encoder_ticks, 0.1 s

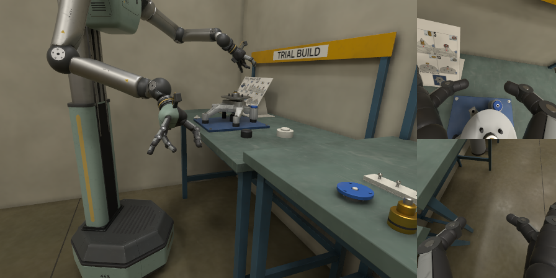R joints -16 20 -8 94 44 -46 119, 450 -495 874, 46 -60 -65, -79 -61 1, 67, tips 0 -44 145, 23 100 131, 0 41 147, -23 102 129. L joints 50 53 -58 95 -32 -52 -158, 729 348 1114, 77 19 -61, 35 -92 15, 54, tips 0 37 133, 23 -102 129, 0 -35 135, -23 -101 131. Torso joints 932. Base. Camera 559 -1164 1088, -6 96 -28, 100 6 1
1870,2273,1952,3123,2550,1527,3400,67,0,-44,145,23,100,131,0,41,147,-23,102,129,2614,2647,1386,3128,1682,1453,251,54,0,37,133,23,-102,129,0,-35,135,-23,-101,131,932,0,0,2048

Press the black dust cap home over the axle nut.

1869,2273,1952,3124,2551,1527,3400,68,0,-44,145,23,103,129,0,42,147,-23,102,129,2612,2747,1376,3218,1703,1507,201,54,0,37,134,23,-102,129,0,-36,134,-23,-103,128,932,0,0,2048
